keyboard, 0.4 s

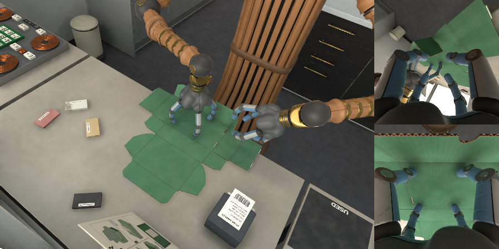R 104 850 721, 0 100 0, 19 0 -98, 136, tips 0 -77 179, 77 0 179, 0 78 179, -76 0 179. L 283 761 622, -56 74 38, 61 67 -42, 70, tips 0 45 179, 44 0 179, 0 -44 179, -44 0 179. Base. Camera 871, 7 78 63, 100 -10 0

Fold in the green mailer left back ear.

R> x1 middle -1 -1 0 ring -1 -1 0 L> a11 f4 s17 k1 l1 x1
